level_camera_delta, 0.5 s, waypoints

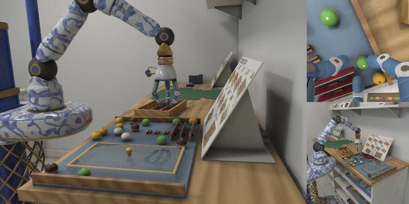R 45 208 1046, 0 100 -2, 93 1 36, 30, tips 0 -23 147, 20 12 147, -20 12 146. Base. Camera 307, -1 19 98, 100 4 0

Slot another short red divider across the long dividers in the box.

R522513389503561499501t500500500i501500500m500500500 B500500500
